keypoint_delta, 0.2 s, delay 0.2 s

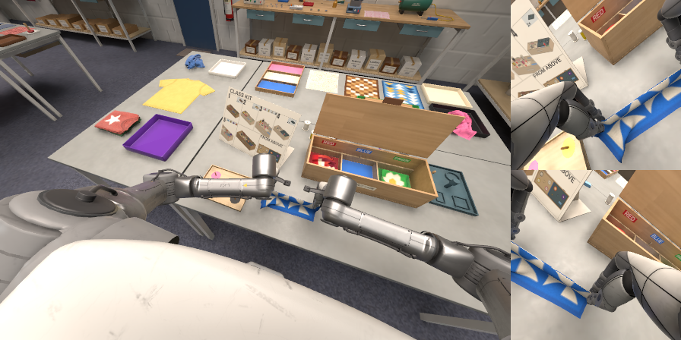R 251 663 298, -9 97 -23, 35 25 90, 0, tips 16 39 135, 19 54 135, 7 53 137, -11 51 132. L 63 663 371, -9 97 -22, -36 -24 -90, 0, tips 17 -42 135, 25 -56 136, 6 -54 137, -11 -51 132. Base. Head 20 54. Camera 742, 0 82 58, 100 0 0

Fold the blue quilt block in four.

R513524527497495488500499496t503528489i502484494m499491495r500500500 L511524529496497491496499491t503475489i496517493m500508496r500500500 B500500500
